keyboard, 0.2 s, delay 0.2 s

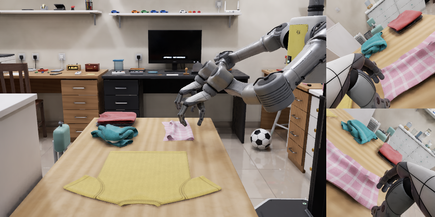R 120 390 1592, -3 100 0, -100 -3 -3, 42, tips 14 22 134, 25 80 135, 7 80 135, -11 80 131. L 126 389 1347, -3 100 0, 100 3 3, 45, tips 14 -20 134, 25 -82 135, 6 -82 135, -11 -82 131. Base. Camera 1222, 0 24 97, 100 0 0

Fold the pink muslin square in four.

R> a4 f12 w1 x1 L> a5 f13 x2 thumb 0 1 1
